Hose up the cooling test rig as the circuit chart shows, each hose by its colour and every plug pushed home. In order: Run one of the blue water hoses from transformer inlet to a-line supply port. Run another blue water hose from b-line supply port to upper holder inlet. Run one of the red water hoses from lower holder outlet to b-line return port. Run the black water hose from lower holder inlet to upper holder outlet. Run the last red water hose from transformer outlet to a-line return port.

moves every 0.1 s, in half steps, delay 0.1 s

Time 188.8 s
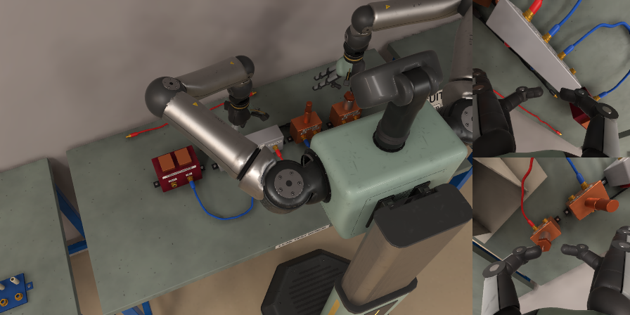C557 R576784498501600498404501527028t500476629i523601631m500522631r477602629e646688488 L486800469498600502461501408024t500521629i523399631m500480631r477399630e447695417

R445494498500534500500e446490507 L457498511499476502500
R445498498500534500500 L456498513502474501500
R441500499499534502500 L456500513502474501500
R432502500499536502500 L455504513500474500500
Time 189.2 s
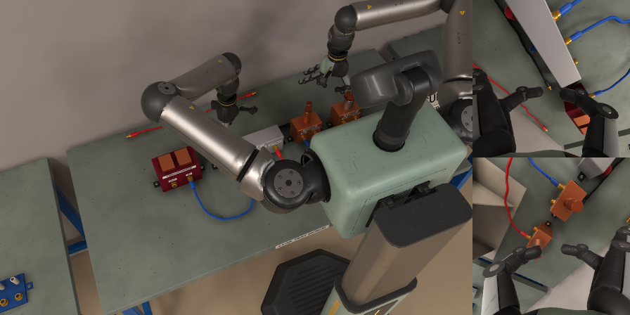C557 R564783499500600498414501551028t500476629i523601631m500522631r477602629e634685489 L476800473497600501480501402024t500521629i523399631m500480631r477399630e445696414

R429502501501534503500 L452508514500474500500
R425506501501534503500e426512502 L451510517500472500500
R425510501500534500500 L453510516500472500500e503508508
R425510501499534502500 L458510514500474500500
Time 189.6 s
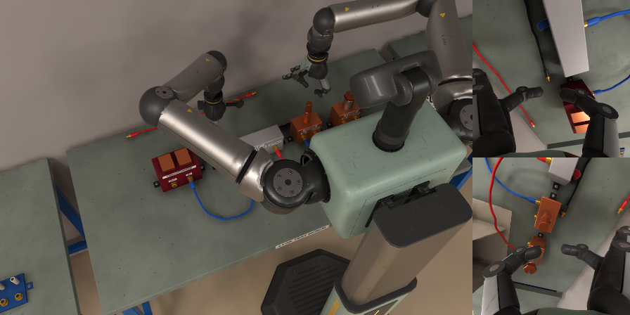C557 R547785499499600498431501572028t500476629i523601631m500522631r477602629e620688491 L465802476497600500501500400024t500521629i523399631m500480631r477399630e443699413

R430510499501532503500 L463512512502478501500
R441514499501530503500 L471516508501482503500
R452516497499528502500 L479520505499486502500
R465520497500524500500 L491524501500490500500
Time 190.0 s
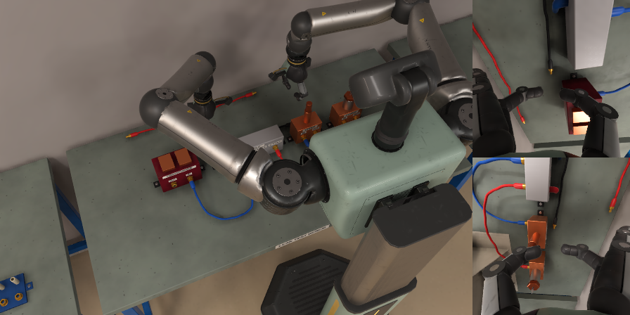C557 R532788500498600498451501587028t500476629i523601631m500522631r477602629e605693490 L457806479497600500517500401024t500521629i523399631m500480631r477399630e443701414

R477530498502520501500 L501530498
R485542499502516501500 L503536497502498501500
R490550498502512501500 L504542495
R492554499501510503500 L503544497500498500500
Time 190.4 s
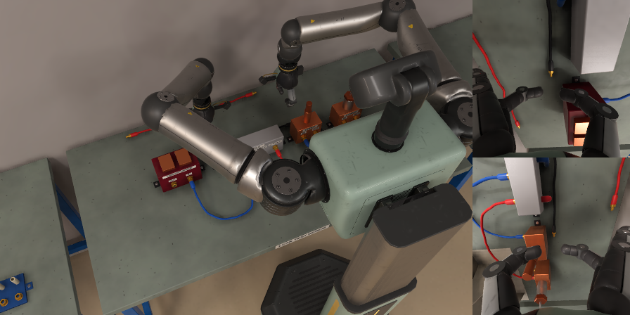C557 R526796500498600498464501593028t500476629i523601631m500522631r477602629e598699490 L456814479497600500520500402024t500521629i523399631m500480631r477399630e443706415

R492550499499508502500 L501538498e509520516
R496540500500506500500 L501532498
R500530500 L503522499
R503518499502502501500 L505514498
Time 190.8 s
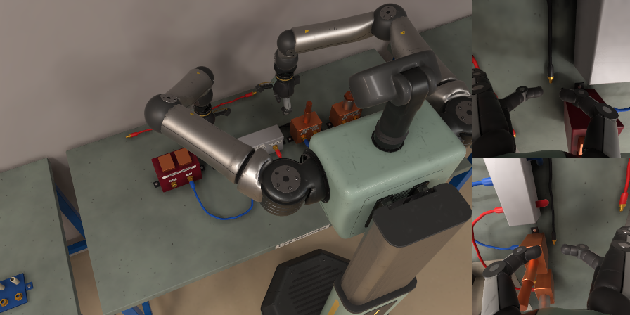C557 R524806500497600498469501595028t500476629i523601631m500522631r477602629e595706490 L456822479497600499521500402024t500521629i523399631m500480631r477399630e444710417

R503510497 L505508498
hold
L503498499
hold
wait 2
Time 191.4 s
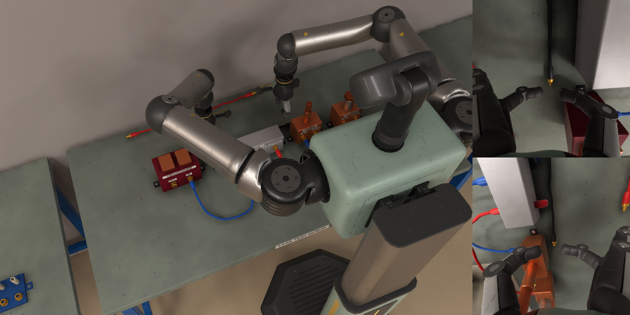C557 R524808500497600499470500595028t500476629i523601631m500522631r477602629e595708490 L456824479497600500521500402024t500521629i523399631m500480631r477399630e444712417

hold
hold
R506498500 L504496500
L506496500
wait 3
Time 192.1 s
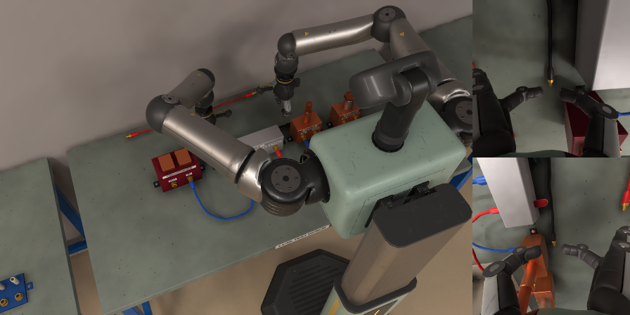C557 R525808500497600499470500595028t500476629i523601631m500522631r477602629e595708490 L457824479497600500521500402024t500521629i523399631m500480631r477399630e444712418

R503510499 L503502499499498502500t500502500m500498500
R504524501 L502508501
R503540503499502502500 L503518503499498502500
R503550503 L501524503
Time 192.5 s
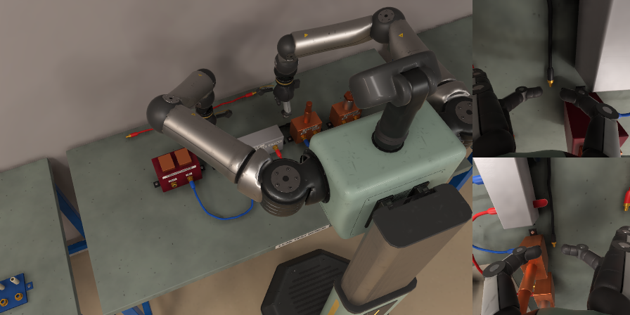C557 R525811500497600499470500595028t500476629i523601631m500522631r477602629e595710490 L457825479497600499522500402026t500522629i523399631m500479631r477399630e445712419

R504552501 L502528501501498503500t500501500
R503552497 L501530498
R503550497 L500532496
R503544499e493544495 L501532498
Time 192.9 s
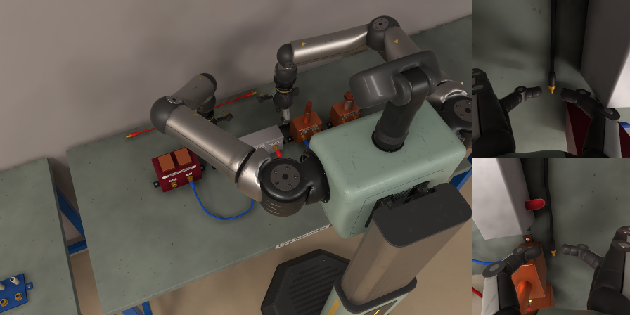C557 R525823501497600498470501596028t500476629i523601631m500522631r477602629e593718490 L457832480496600499523500403027t500523629i523399631m500478631r477399630e446717420

R504536500 L503528499500500500500
R504528500 L504518500
R503514499 L505508498
hold
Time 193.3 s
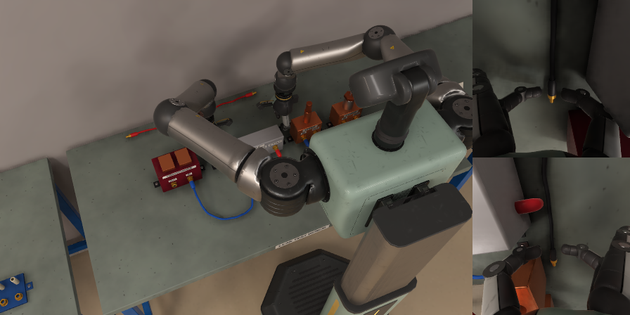C557 R525831501497600498470501595028t500476629i523601631m500522631r477602629e592725490 L457838480496600499523500403028t500523629i523399631m500478631r477399630e447720422

hold
hold
hold
L501500498
L499502497500502500500
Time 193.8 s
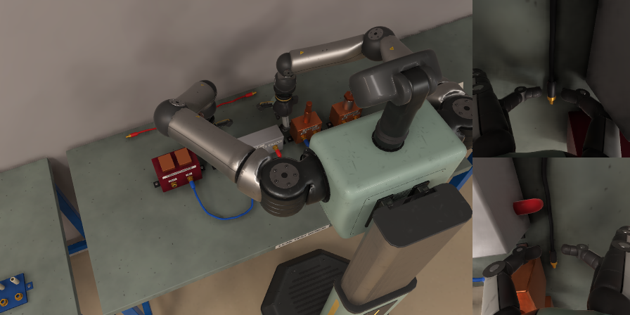C557 R525832501497600499470500595028t500476629i523601631m500522631r477602629e592725489 L457838480496600499523500403028t500523629i523399631m500478631r477399630e447721422

L497504497
L501504498500502500500e502518501
L503504499
L503506499
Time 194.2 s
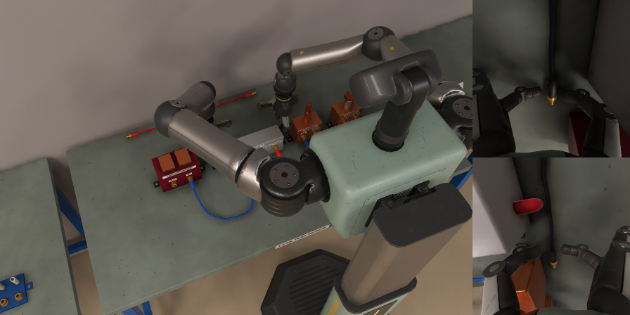C557 R525832501497600499470500596028t500476629i523601631m500522631r477602629e592725489 L456839480496600499522500402028t500523629i523399631m500478631r477399630e447722421

L503504499
L503504497
L503504497
L503498499i500498498
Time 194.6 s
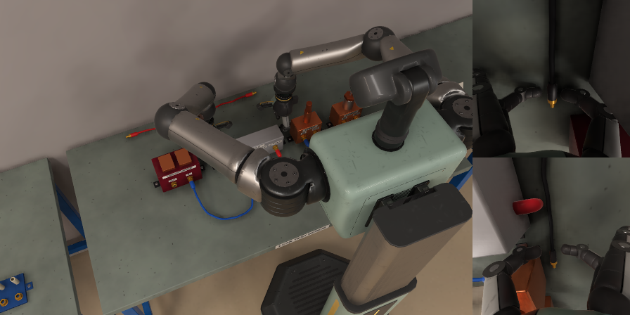C557 R525832501497600499470500596028t500476629i523601631m500522631r477602629e592725489 L456841480496600499521500402027t500523629i523399631m500479630r477399630e447724421

Lm500499500
L503498499i500497497m500499500
Li500498498
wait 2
Lt500499500m500501500r500499499
Lt500495500m500504500
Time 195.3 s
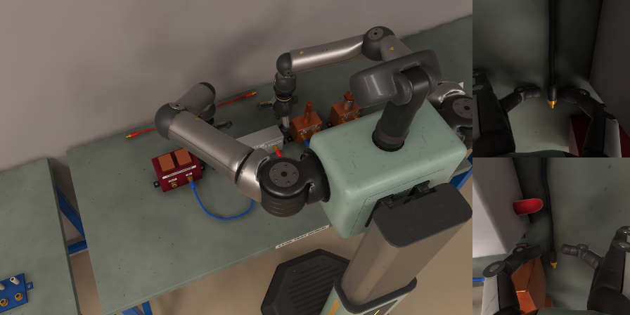C557 R525832501497600499470500596028t500476629i523601631m500522631r477602629e592725489 L456841480496600499521500402028t500524629i523399631m500478630r477399630e447724421

Lm500505500
hold
Lt500497500m500505500
Lt500498500m500505500
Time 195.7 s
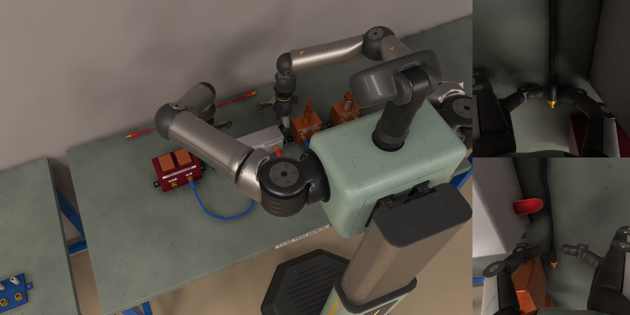C557 R525832501497600499470500596028t500476629i523601631m500522631r477602629e592725489 L456841480496600499521500402020t500519629i523399631m500482630r477399631e447724421

Lt500497500m500505500
Lt500497500m500505500
Lt500496500m500505500
Lt500500499m500502499
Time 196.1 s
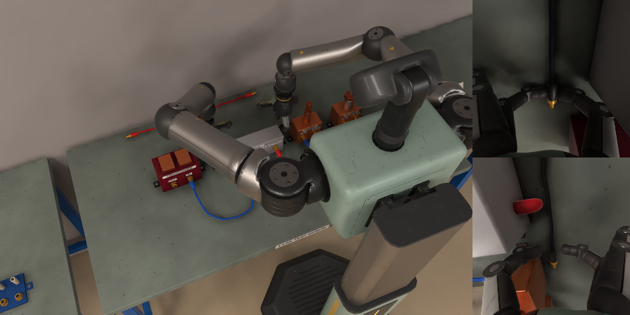C557 R525832501497600499470500596028t500476629i523601631m500522631r477602629e592725489 L456841480496600499521500402012t500517629i523399631m500487631r477399631e447724421

Lt500495496i500501501m500510494r500501500
Lt500490493i500504503m500517488r500503503
Lt500487492i500507505m500519486r500506505
Lt500488493i500508506m500518488r500507505
L501500496t500487493m500519489r500508506
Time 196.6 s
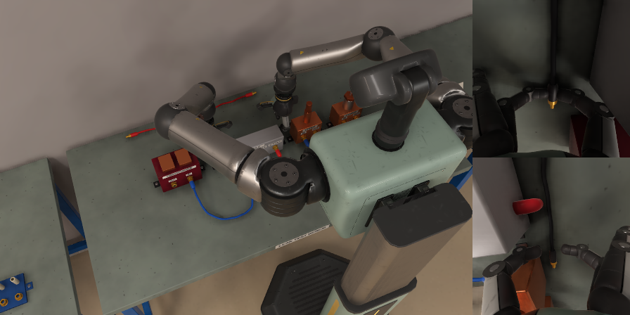C557 R525832501497600499470500596028t500476629i523601631m500522631r477602629e592725489 L456841480496600500521501402009t500516628i523401632m500490629r477402633e447723421

Li500506505
Li500506505r500507505
hold
hold
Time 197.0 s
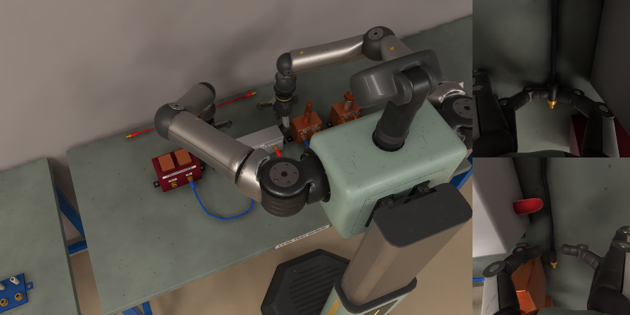C557 R525832501497600499470500596028t500476629i523601631m500522631r477602629e592725489 L456840480496600501521501402008t500515628i523403634m500490629r477405636e446723421

Li500508506m500519488
hold
hold
Lr500506504
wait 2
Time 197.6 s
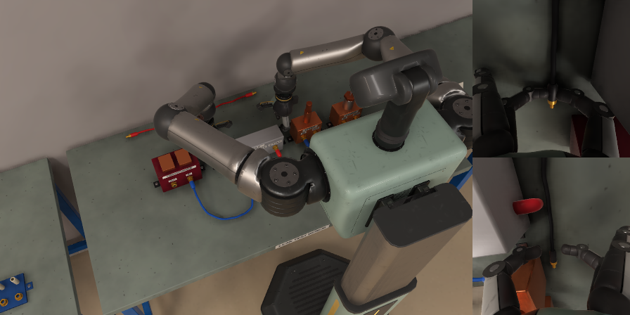C557 R525832501497600499470500596028t500476629i523601631m500522631r477602629e592725489 L456840480496600501521502402008t500515628i523405636m500490629r477407637e446723421

L500498494r500506504
L500492494494500500500
L499484497
L496480505494500498500r500505503
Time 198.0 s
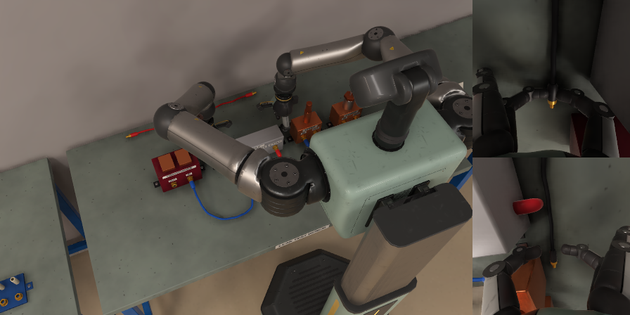C557 R525832501497600499470500596028t500476629i523601631m500522631r477602629e592725489 L456839480496600500521501402008t500515628i523407637m500490629r477409639e446723421

L492482510
L492484510r500503502
L488488510499502502500r500503502
L482488513
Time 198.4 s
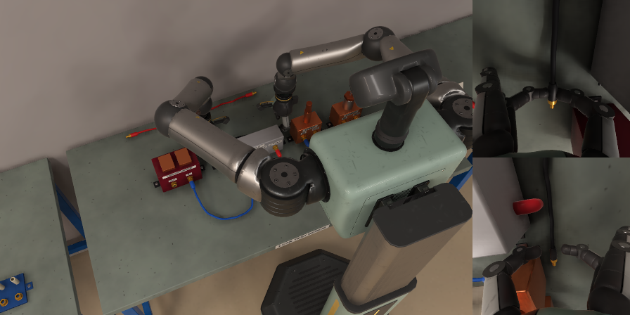C557 R525832501497600499470500596028t500476629i523601631m500522631r477602629e592725489 L454836481497600498521498402008t500515628i523411640m500490629r477414642e447721422

L478490513500504500500r500501500
L476494512
L479496511500502500500
L486498508r500502501
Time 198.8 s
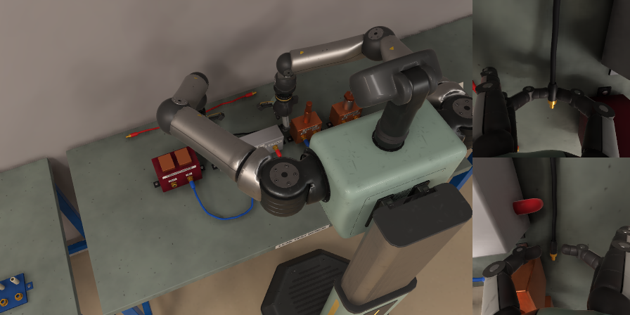C557 R525832501497600499470500596028t500476629i523601631m500522631r477602629e592725489 L449835485497600498519498402008t500515628i523411640m500490629r477417643e449721424

L494498504r500504502
hold
hold
hold
